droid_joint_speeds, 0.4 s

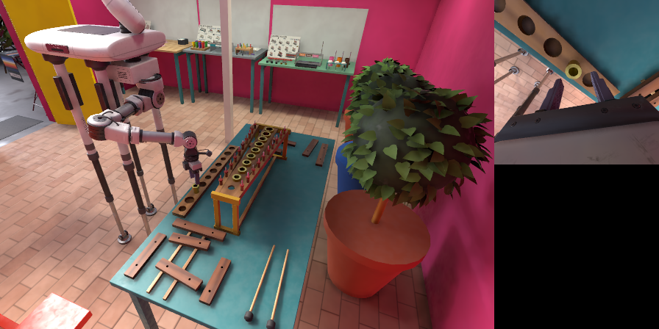R joints 92 92 -105 127 -99 77 -19, 567 -185 110, 1 -1 -100, 82 -57 1, 53. Torso joints 658. Base. Camera 1175 -1061 933, -29 76 -58, 93 36 1

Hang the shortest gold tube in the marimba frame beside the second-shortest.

[0.01, -0.03, -0.07, -0.01, -0.07, -0.04, 0.00, 0.52, 0.000, 0.000, 0.000, 0.000]
